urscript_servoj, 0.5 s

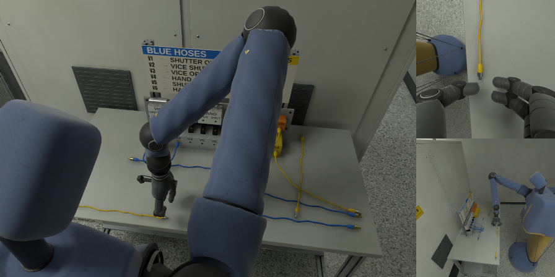R joints 117 10 -135 130 -43 -1 -159, 523 -23 70, -1 1 -100, 100 -7 -1, 22, tips 0 -23 159, 15 22 160, -15 22 160. Torso joints 762. Base. Camera -105 -270 1073, 70 10 -71, 14 -99 0
servoj([2.0483, 0.1822, -2.3542, 2.2620, -0.7566, -0.0141, -2.7671])
rq_move(218)
set_thumb([0.000, -0.023, 0.159])
set_index([0.015, 0.022, 0.160])
set_middle([-0.015, 0.022, 0.160])
set_torso([0.762])
set_base([0.000, 0.000, 0.0000])

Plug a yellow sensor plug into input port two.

servoj([1.9950, 0.2157, -2.3089, 2.2930, -0.8262, -0.0667, -2.8143])
set_base([0.000, 0.000, -0.0002])
